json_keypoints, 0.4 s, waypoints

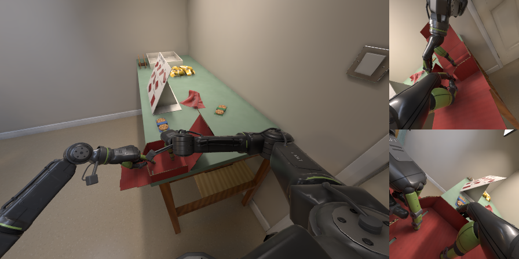R 536 -93 891, 27 3 -96, 96 8 27, 93, tips 15 -7 124, 21 102 125, 4 101 125, -12 101 122, -28 101 104. L 506 40 860, 6 -22 -97, -10 97 -22, 0, tips 32 -78 94, 29 -105 123, 5 -40 64, -9 -37 58, -22 -37 55. Base. Camera 99 -34 1371, 69 -30 -66, -40 -92 0
{"right": {"points": [503.5, -96.5, 1006.2, 481.2, -97.8, 875.3, 590.1, -88.4, 905.9], "thumb": [14.6, -7.2, 124.0], "index": [20.9, 101.5, 125.3], "middle": [3.8, 100.9, 125.4], "ring": [-12.4, 101.4, 121.8], "little": [-28.0, 100.9, 104.2]}, "left": {"points": [499.6, 66.8, 976.8, 505.3, 50.2, 857.7, 507.2, 30.8, 862.2], "thumb": [32.3, -77.9, 94.1], "index": [29.2, -105.2, 122.9], "middle": [5.3, -40.4, 63.8], "ring": [-9.5, -37.3, 58.4], "little": [-21.9, -37.1, 55.0]}, "base": [0.0, 0.0, 0.000]}

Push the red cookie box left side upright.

{"right": {"points": [501.5, -96.7, 997.2, 479.8, -98.7, 866.1, 589.3, -89.1, 897.7], "thumb": [14.8, -8.4, 123.7], "index": [20.9, 98.9, 125.5], "middle": [3.7, 100.8, 125.4], "ring": [-12.4, 101.3, 121.8], "little": [-28.0, 101.0, 104.4]}, "left": {"points": [503.5, 66.6, 1005.4, 506.5, 60.1, 885.2, 508.4, 40.4, 887.9], "thumb": [32.2, -77.9, 94.0], "index": [28.9, -107.4, 121.8], "middle": [5.3, -40.4, 63.7], "ring": [-9.4, -36.9, 59.1], "little": [-21.4, -37.2, 55.8]}}
